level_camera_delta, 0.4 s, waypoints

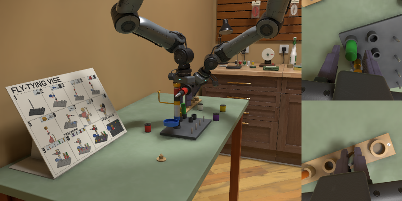R 222 366 1591, -40 87 29, 58 0 81, 11. L 141 337 1298, 0 100 0, 60 0 -80, 44. Base. Camera 424, -1 24 97, 100 3 0

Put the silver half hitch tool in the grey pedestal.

R500501500500500500494 L440466515502494497500 B500500500
